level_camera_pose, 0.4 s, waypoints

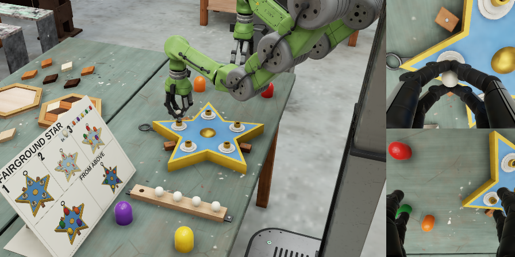R 187 713 1498, 0 100 0, -34 0 -94, 126, tips 18 -74 147, 18 74 147, -18 74 147, -18 -74 147. L -49 841 1316, 0 100 0, 90 0 -43, 0, tips 19 4 146, 18 -6 146, -18 -5 146, -18 5 146. Base. Camera 941, 0 57 82, 100 0 0
R547678624500600500466500406126t500500500i500500500m500500500r500500500 L488710579500600500590500457000t500500500i500500500m500500500r500500500 B500500500

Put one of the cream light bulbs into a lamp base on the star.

L488711579500600500591500460000t500484491i500523487m500523487r500476487
